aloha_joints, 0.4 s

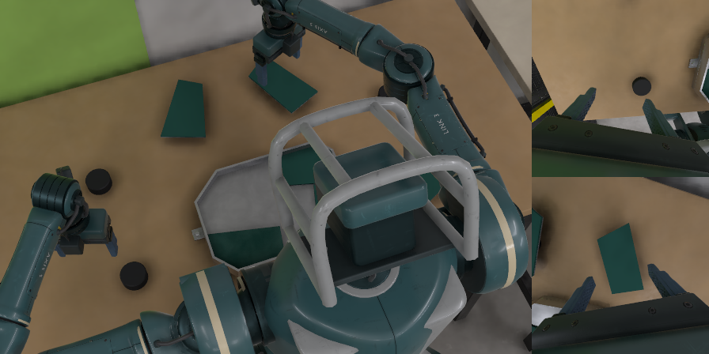R joints 93 4 -100 38 -80 86 5, 621 -86 90, -1 1 -100, 46 -89 -1, 93. L joints 111 93 -103 127 -86 97 15, 313 389 131, 0 0 -100, -32 -95 0, 83. Torso joints 380. Base. Camera -300 235 1329, 47 -14 -87, -32 -95 -2
[1.936, 1.622, -1.800, 2.210, -1.505, 1.689, 0.264, 0.75, 1.617, 0.078, -1.745, 0.661, -1.396, 1.504, 0.095, 0.84, 0.380, 0.000, 0.000, 0.000]

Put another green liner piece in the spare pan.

[1.936, 1.623, -1.800, 2.210, -1.504, 1.689, 0.264, 0.75, 1.602, 0.063, -1.752, 0.640, -1.407, 1.487, 0.092, 0.84, 0.380, 0.000, 0.000, 0.000]
